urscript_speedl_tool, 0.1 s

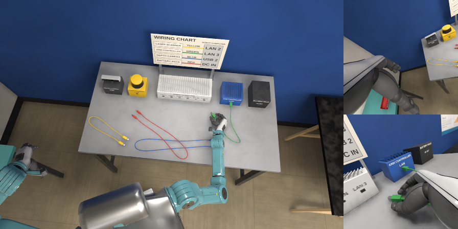R 277 1421 606, -40 50 77, 87 -3 48, 14, tips 16 26 124, 15 68 126, 7 43 74. L -512 945 212, 0 100 0, 41 0 -91, 96, tips 15 12 123, 21 -106 124, 4 -106 125. Base. Camera 1434, 1 92 40, 100 -1 0

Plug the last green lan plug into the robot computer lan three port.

speedl(in_tool([0.000, 0.000, 0.000, 0.00, 0.00, 0.00]), a=5) # right
rq_move(219) # right
set_thumb([0.003, 0.026, 0.000]) # right
set_index([0.001, -0.033, 0.000]) # right
set_middle([0.000, 0.000, 0.000]) # right
speedl(in_tool([0.000, 0.000, 0.000, 0.00, 0.00, 0.00]), a=5) # left
rq_move(0) # left
set_thumb([0.000, 0.000, 0.000]) # left
set_index([0.000, 0.000, 0.000]) # left
set_middle([0.000, 0.000, 0.000]) # left
set_base([0.000, 0.000, 0.00])
